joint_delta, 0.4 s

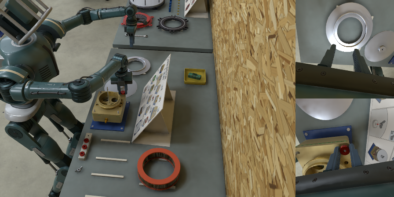R joints 93 2 -98 75 -85 83 154, 472 57 935, 0 0 -100, 99 14 0, 23. L joints 61 70 -48 80 88 -101 8, 456 472 972, 0 -18 -98, 2 -98 18, 43. Torso joints 389. Base. Camera 769 -1126 2019, -10 72 -68, 99 12 -1

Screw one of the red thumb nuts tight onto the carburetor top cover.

R500500499500500502501515 B500500500
